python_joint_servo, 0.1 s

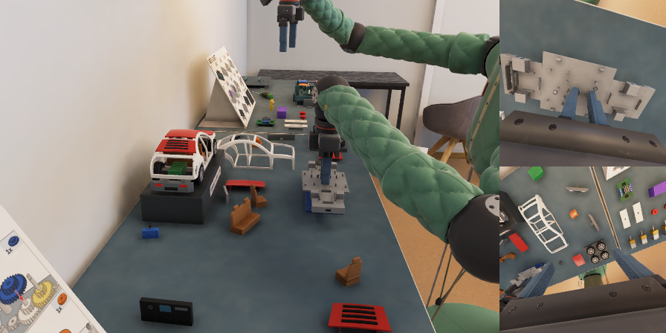R joints 91 27 -65 99 -85 115 -106, 739 -35 1187, 0 0 -100, 0 -100 0, 110. L joints 50 70 -49 134 83 -101 -108, 542 341 918, 0 0 -100, -22 98 0, 19. Torso joints 607. Camera 418 1312 1336, 29 -88 -38, -95 -32 1
right.servo_j([1.595, 0.474, -1.128, 1.734, -1.476, 2.012, -1.856])
right.gripper.move(0.110)
left.servo_j([0.875, 1.221, -0.849, 2.346, 1.444, -1.761, -1.891])
left.gripper.move(0.019)
torso.move(0.607)

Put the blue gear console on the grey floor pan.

left.servo_j([0.896, 1.219, -0.836, 2.347, 1.470, -1.782, -1.885])
